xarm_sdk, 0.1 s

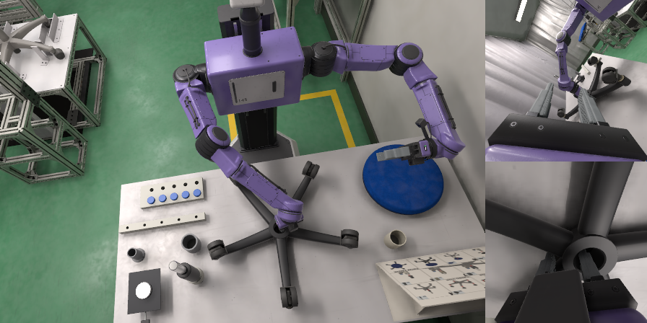R 566 36 30, -1 0 -100, 25 -97 0, 46. L 454 370 293, 0 -100 1, -35 -1 -94, 48. Base. Camera 862 -68 1211, -45 -3 -89, 13 99 -9
right.set_servo_cartesian([566.3, 36.5, 30.1, 180.0, 0.3, 14.4])
right.set_gripper_position(416)
left.set_servo_cartesian([454.1, 370.1, 292.8, -89.7, -20.7, -179.9])
left.set_gripper_position(437)
base.move(0.0, 0.0, 0.0)

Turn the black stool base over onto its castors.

right.set_servo_cartesian([566.2, 36.1, 30.2, 179.8, 0.1, 14.3])
right.set_gripper_position(98)
left.set_servo_cartesian([454.2, 370.1, 292.8, -89.7, -20.7, -179.9])
base.move(0.0, 0.1, 0.0)
